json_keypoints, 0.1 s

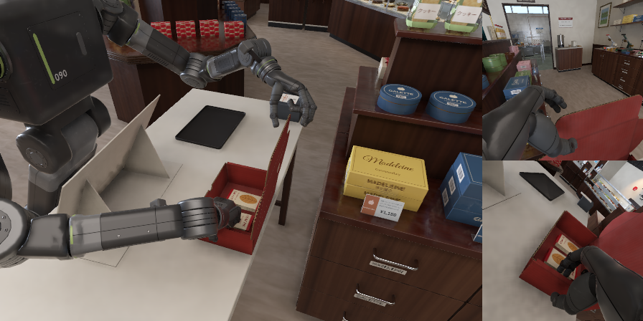R 475 -111 860, 0 10 -100, 4 99 9, 35, tips 15 22 124, 24 72 126, 6 72 125, -10 40 66, -21 39 60. L 601 90 1086, 17 -62 -76, -97 5 -26, 55, tips 15 -11 125, 23 -82 126, 6 -82 125, -10 -41 66, -21 -39 59. Base. Camera 667 -560 1470, -22 75 -62, 96 29 1
{"right": {"points": [475.5, -122.6, 979.5, 474.1, -138.5, 857.4, 476.2, -83.8, 862.7], "thumb": [14.9, 22.0, 124.4], "index": [23.6, 71.7, 125.6], "middle": [6.0, 72.1, 125.1], "ring": [-10.0, 40.2, 66.0], "little": [-21.3, 39.0, 59.7]}, "left": {"points": [579.7, 164.8, 1177.8, 564.3, 91.9, 1076.4, 637.0, 88.4, 1095.9], "thumb": [14.8, -11.4, 124.8], "index": [23.4, -81.7, 125.6], "middle": [6.3, -81.8, 125.3], "ring": [-9.9, -40.6, 65.7], "little": [-21.5, -39.0, 59.4]}, "base": [0.0, 0.0, 0.000]}

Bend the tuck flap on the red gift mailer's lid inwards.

{"right": {"points": [475.4, -122.5, 979.6, 474.1, -134.1, 857.9, 475.9, -87.9, 862.4], "thumb": [14.9, 26.3, 124.3], "index": [23.6, 65.9, 125.6], "middle": [6.0, 67.3, 125.1], "ring": [-10.1, 40.2, 65.3], "little": [-20.6, 38.6, 59.8]}, "left": {"points": [579.8, 164.7, 1177.7, 567.7, 91.7, 1077.2, 633.7, 88.5, 1094.9], "thumb": [14.8, -14.8, 124.8], "index": [23.5, -76.9, 125.6], "middle": [6.3, -77.0, 125.3], "ring": [-10.0, -40.7, 65.4], "little": [-21.4, -39.1, 59.7]}}
